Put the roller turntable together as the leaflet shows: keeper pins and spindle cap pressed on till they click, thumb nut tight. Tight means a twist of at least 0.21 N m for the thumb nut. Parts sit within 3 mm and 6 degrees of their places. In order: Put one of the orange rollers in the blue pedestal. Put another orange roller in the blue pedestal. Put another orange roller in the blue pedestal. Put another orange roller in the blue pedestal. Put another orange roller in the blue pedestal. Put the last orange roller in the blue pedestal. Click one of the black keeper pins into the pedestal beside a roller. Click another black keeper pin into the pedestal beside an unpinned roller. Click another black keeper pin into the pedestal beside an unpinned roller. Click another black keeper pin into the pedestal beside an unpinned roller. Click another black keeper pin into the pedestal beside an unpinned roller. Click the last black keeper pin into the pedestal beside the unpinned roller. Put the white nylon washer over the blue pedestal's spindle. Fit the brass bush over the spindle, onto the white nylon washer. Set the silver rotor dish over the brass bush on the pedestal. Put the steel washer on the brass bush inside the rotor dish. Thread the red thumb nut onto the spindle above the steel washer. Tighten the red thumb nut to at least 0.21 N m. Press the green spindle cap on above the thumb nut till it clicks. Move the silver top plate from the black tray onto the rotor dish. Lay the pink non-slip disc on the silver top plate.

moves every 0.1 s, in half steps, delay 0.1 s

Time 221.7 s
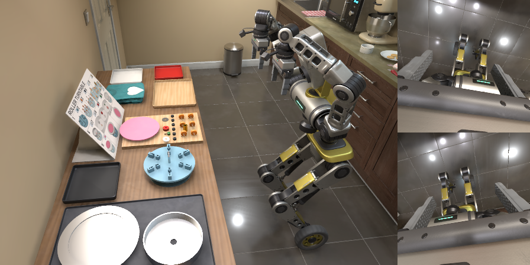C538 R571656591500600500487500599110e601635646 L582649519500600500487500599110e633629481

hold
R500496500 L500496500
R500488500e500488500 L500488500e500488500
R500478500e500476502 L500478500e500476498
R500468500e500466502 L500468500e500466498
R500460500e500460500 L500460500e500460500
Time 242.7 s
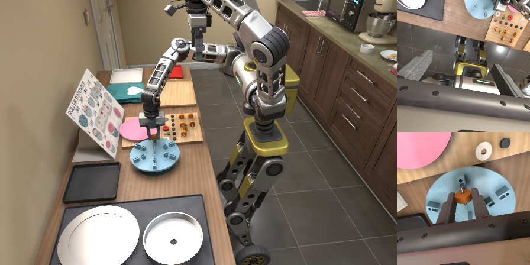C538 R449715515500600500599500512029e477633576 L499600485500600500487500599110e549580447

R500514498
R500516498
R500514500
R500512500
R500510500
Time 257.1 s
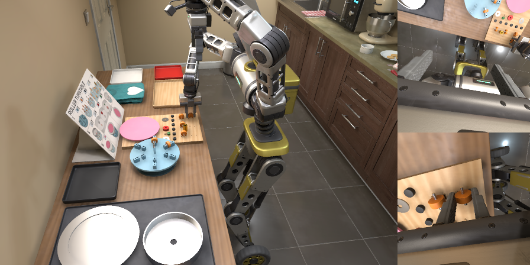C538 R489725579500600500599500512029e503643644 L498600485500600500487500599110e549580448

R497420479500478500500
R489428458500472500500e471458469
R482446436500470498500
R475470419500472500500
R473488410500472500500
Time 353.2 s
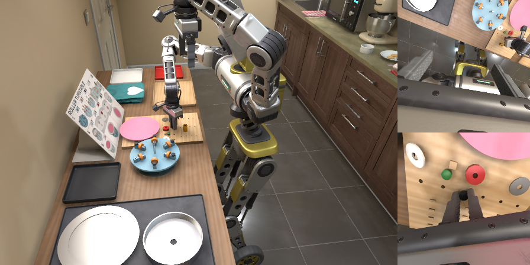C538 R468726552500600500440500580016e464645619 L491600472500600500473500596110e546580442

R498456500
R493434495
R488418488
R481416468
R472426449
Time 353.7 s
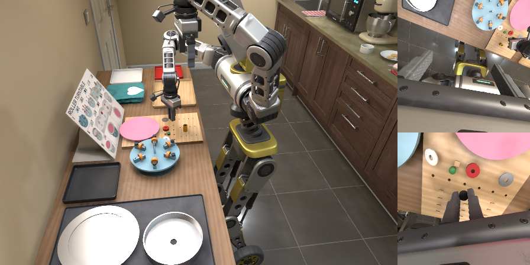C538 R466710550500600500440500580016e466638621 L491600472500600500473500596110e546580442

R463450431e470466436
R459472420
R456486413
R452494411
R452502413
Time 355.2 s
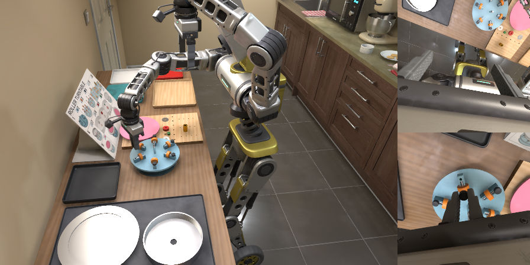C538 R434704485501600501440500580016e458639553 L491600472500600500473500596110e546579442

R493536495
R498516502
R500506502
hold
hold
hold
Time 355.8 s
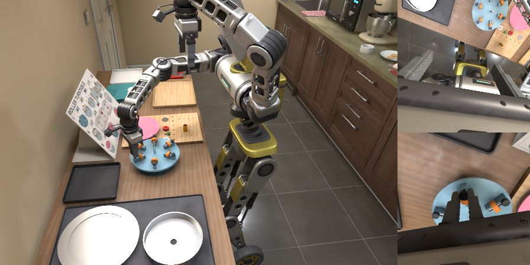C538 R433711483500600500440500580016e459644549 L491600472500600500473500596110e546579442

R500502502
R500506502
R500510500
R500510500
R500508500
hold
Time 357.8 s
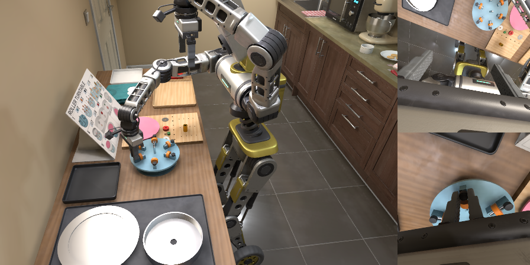C538 R433715483500600500440500580016e459647549 L491600472500600500473500596110e546579442

R498514502
R500516502
R500518502
R500516502
R500516502
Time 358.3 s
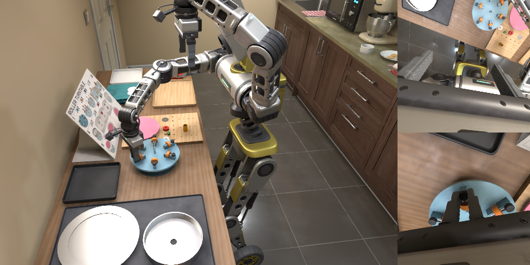C538 R433716483500600500440500580016e459647549 L491600472500600500473500596110e546579442

R500518502
R500520502
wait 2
R500516502
R500512502
R498508502
R498504500
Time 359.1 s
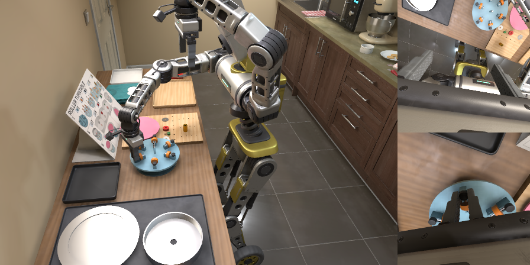C538 R433716483500600500440500580016e459647549 L491600472500600500473500596110e546579442

R498500500
R498496500
hold
hold
hold
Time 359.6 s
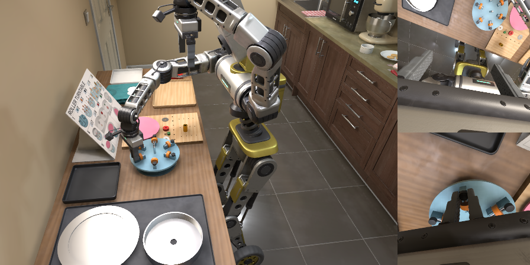C538 R433716483500600500440500580016e459647549 L491600472500600500473500596110e546579442

R498500500
R498506500
R498510502
R500514502
R500518502
R500524500
R500528500
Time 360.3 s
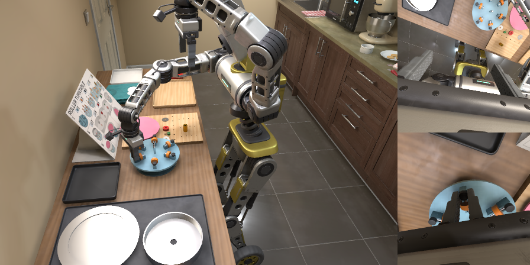C538 R433716483500600500440500580016e459647549 L491599472500600500473500596110e546579442

R500532500
hold
hold
hold
R500522502
R500516502
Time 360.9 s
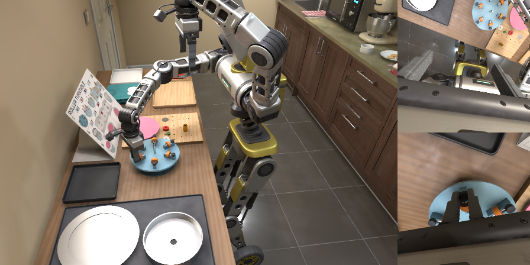C538 R433717483499600500440500580016e459648549 L491599473500600500473500596110e546579442

R500508502
R500504500
R500502500
hold
hold
R500502502500500500515
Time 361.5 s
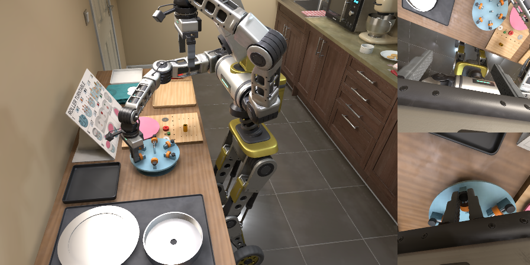C538 R433717483500600500440500580016e459648549 L491600472500600500473500596110e546579442

R500502502500500500510
hold
hold
R500500498
hold
hold
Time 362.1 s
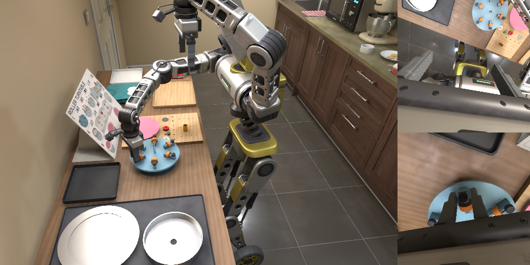C538 R433717483500600500440500580026e459648549 L491600472500600500473500596110e546579442

hold
R500476500
R503452505500498500500
R511432520500488500500
R522428538500478500506
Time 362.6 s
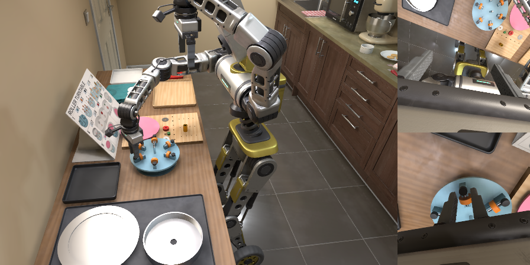C538 R433710484500600500439500579026e459645550 L491600472500600500473500596110e546579442

R536450561500474500500
R549480579500472498506
R552496586500472498500e488478595
R552500588500472498504
R554502588502472498500
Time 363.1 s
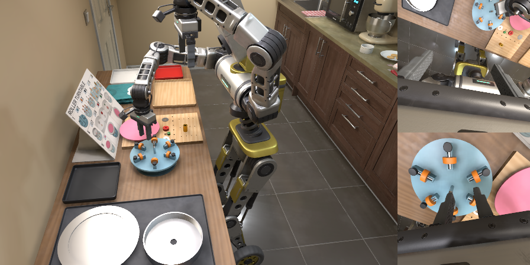C538 R444701503499600500421500561040e454635571 L491600472500600500473500596110e546580442

R554504588502472498500
R554508590500472498500
R552518586500472498500
R540548564500472500500e511516555
R528580539502474500504
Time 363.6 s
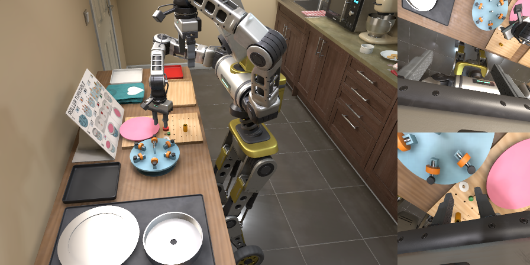C538 R458704526500600500408500538040e456634596 L491600472500600500473500596110e546580442

R515596521502482498500
R507596507500494498497
R504562503
R502520500500500500500
hold
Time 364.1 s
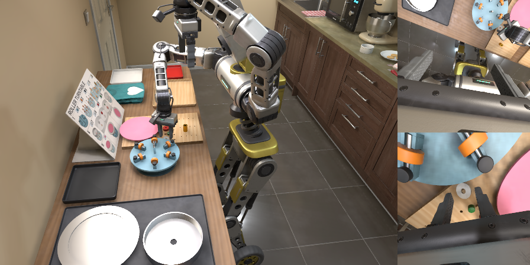C538 R461724530500600500404500529041e455645598 L491600472500600500473500596110e546580442

hold
R500500500
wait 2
R500504500
R500510500
R498512500
R498512500
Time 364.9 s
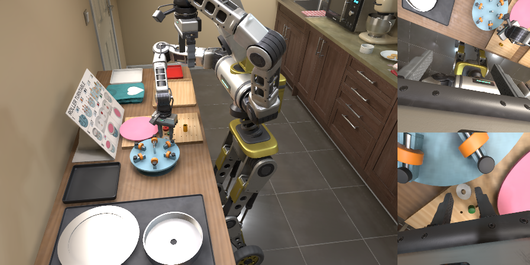C538 R461725530500600500404500529041e455645598 L491600472500600500473500596110e546580442

R500512500
R500510500
R500506500
hold
hold
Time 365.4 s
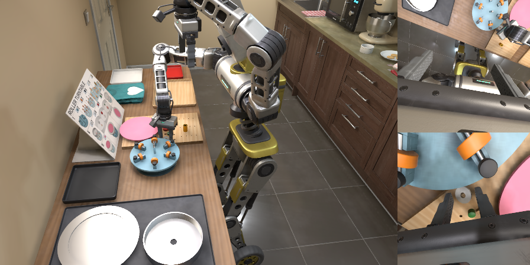C538 R461728530500600500404500529041e455647597 L491600472500600500473500596110e546580442

hold
R500502498501492504500
R500502498501484508500
R500502498503482509500
R498502500503482509500
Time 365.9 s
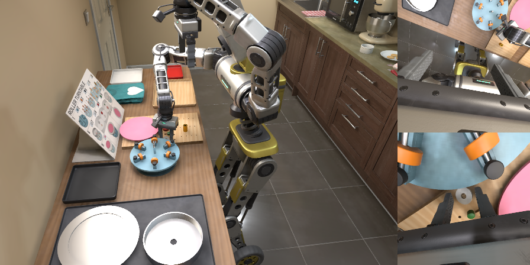C538 R461728530496600501402495520041e455646596 L491600472500600500473500596110e546580442

R498502500501482508500
R500500500501484508500
R500500500501490506500
R500500500
hold
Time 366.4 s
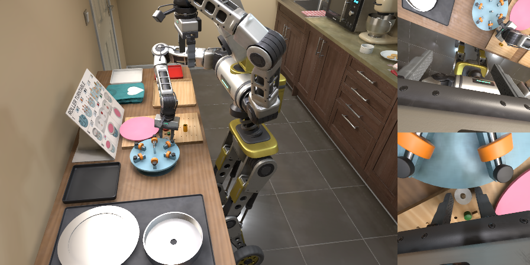C538 R461728530490599501401490508041e454646595 L491600472500600500473500596110e546580442

hold
R502500500500500500496
hold
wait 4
R500502500500500500497
R500502500500500500496
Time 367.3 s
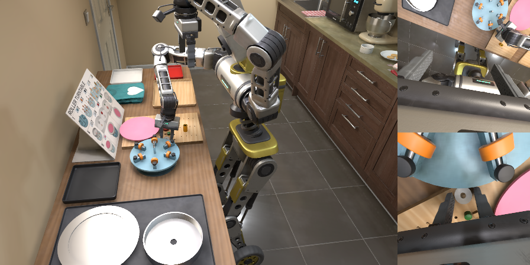C538 R461728530490599501401490508037e454646595 L491600472500600500473500596110e546580442

R500500500500500500508
R500500500500500500497
hold
hold
R500500500500500500497
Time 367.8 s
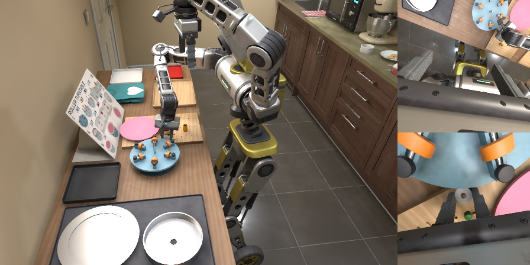C538 R461728530490599501401490508031e454646595 L491600472500600500473500596110e546580442

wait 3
R500494500
R500488500
R500486500
R500484500
R500468498
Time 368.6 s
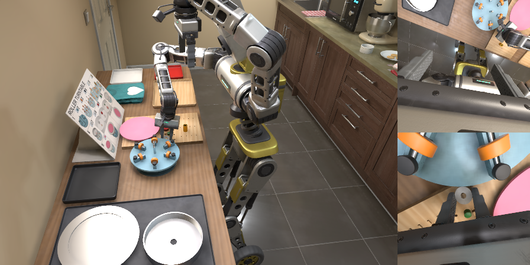C538 R461726530489599501401489508030e454645595 L491600472500600500473500596110e546580442

R498454498e503466505
R498446500
R498446498
R499456494501510496500
R500470490499522494500
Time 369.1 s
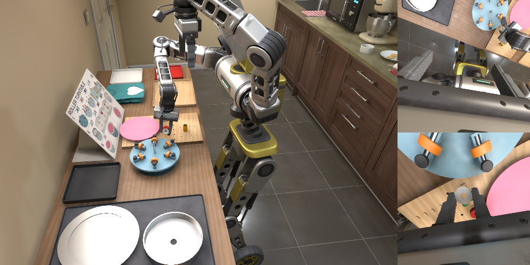C538 R461713529490599501401490509030e456636597 L491600472500600500473500596110e546580443

R498478486497526493500
R498480487499526494500
R500478488499526494500
R500478488497526493500
R498478487497526493500
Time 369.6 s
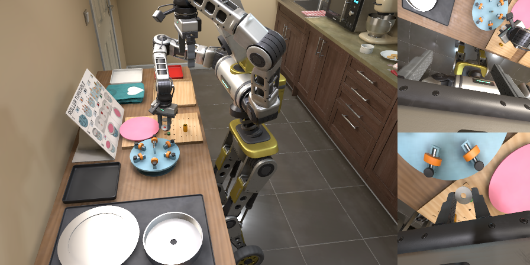C538 R461708526496600501405495531030e455635595 L491600472500600500473500596110e546580443

R498480487499524494500
R499488492499516496500
hold
R500500500
hold
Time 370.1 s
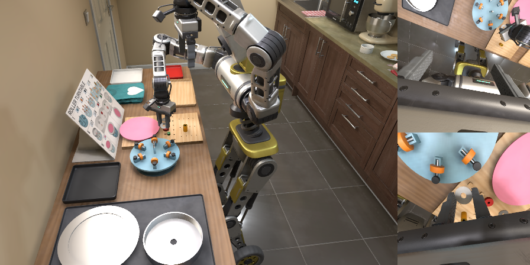C538 R460703524500600500411500547030e456634595 L491600472500600500473500596110e546580443

R500498498500502500500
R496492485494510501500
R491488470485520504500
R487490459483526503500
R485496455483528503500
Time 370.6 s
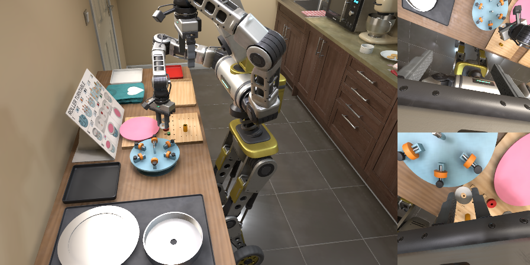C538 R459702520498600493417502555030e455634594 L491600472500600500473500596110e546580443

R485500455483526503500
R485502457483526503500
R485500457481526503500e496500485
R485500457481526505500
R485502457483526505500
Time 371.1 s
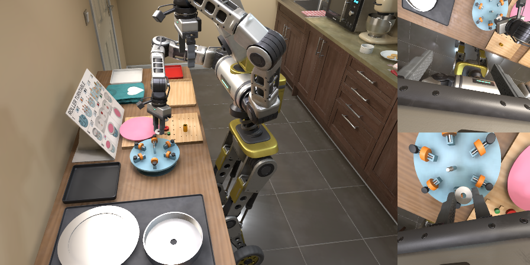C538 R455701507492597478433511573030e454635590 L491599472500600500473500596110e546579442

R487504457483526503500
R486506461481526503500
R487514467483526503500
R493518481489516502500
R497514493
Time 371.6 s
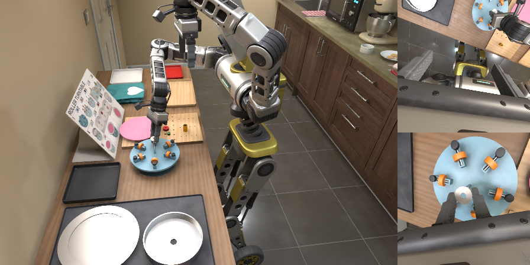C538 R452704497483593467452521585030e453638585 L491600472500600500473500596110e546579442

R500508500
hold
hold
R500500502
R499500504
R499504504
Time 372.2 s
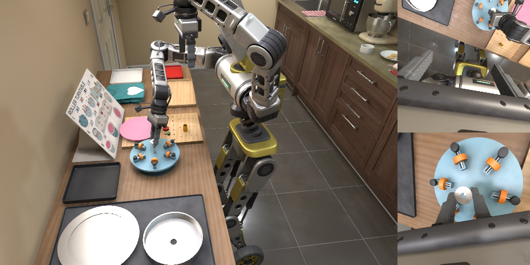C538 R452705497483592466452522585030e453639586 L491600472500600500473500596110e546579442

R500510502
R500512500
R498510500
R498510500
R500512502
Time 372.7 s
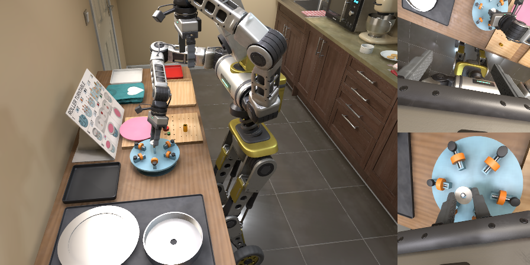C538 R452708497482592466452522585030e453640586 L491600472500600500473500596110e546579442

R500512502
R500512500
R500512500
R500512500
R500508500
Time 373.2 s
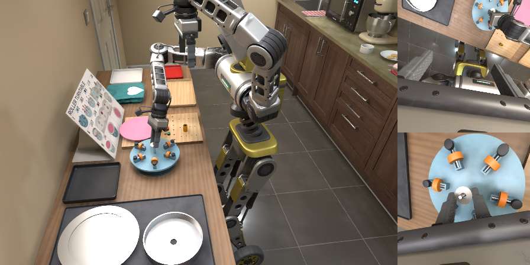C538 R452711498483592466452522585030e453642586 L491600472500600500473500596110e546579442

hold
hold
hold
R500500498
hold
R500502498
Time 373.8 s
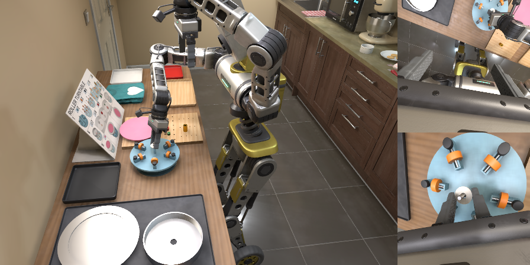C538 R452712497483592466452522585030e453643585 L491600472500600500473500596110e546579442

R500504500
hold
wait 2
R502500500
R502502498
R500504498
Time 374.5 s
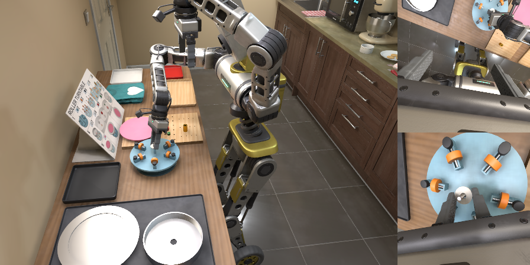C538 R452712497482592466452522585030e453643585 L491600472500600500473500596110e546579442

R500506500
R500506500
R500506500
R500508500
R500506500
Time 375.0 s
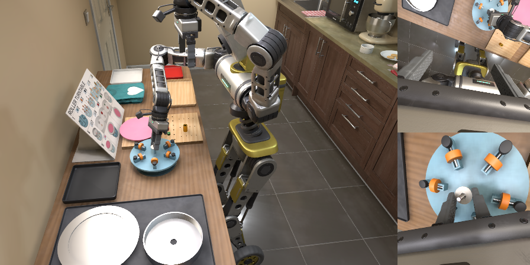C538 R452714497482592466452522585030e453644585 L491600472500600500473500596110e546579442

hold
hold
R500504500
R500508500
R500510500
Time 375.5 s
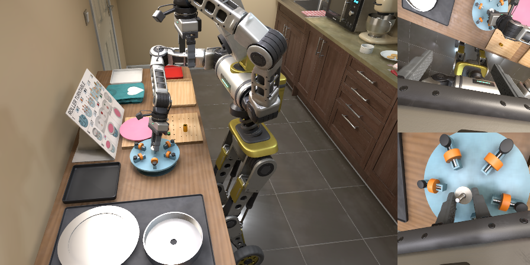C538 R452715497482592466452522585030e453644585 L491600472500600500473500596110e546579442

R500510500
R502510500
R502510500
R502510500
R500508500
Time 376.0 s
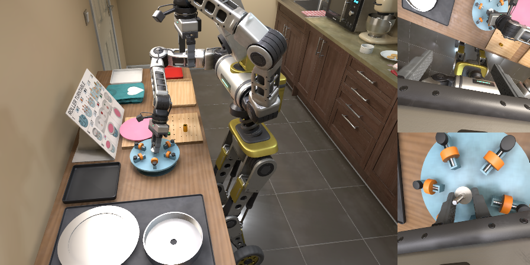C538 R452718497482592466452522585030e453646584 L491600472500600500473500596110e546579442

R500504500
hold
hold
R500500500500500500508
hold
hold
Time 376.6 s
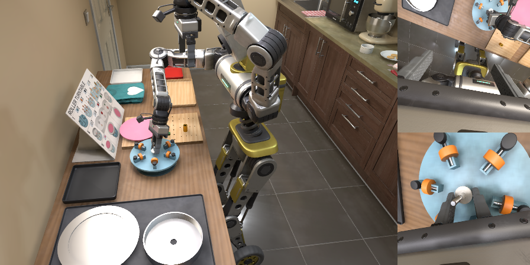C538 R452719497483592466452522585038e453647584 L491600472500600500473500596110e546579442

hold
hold
hold
R500468500
R500436500
R500424500
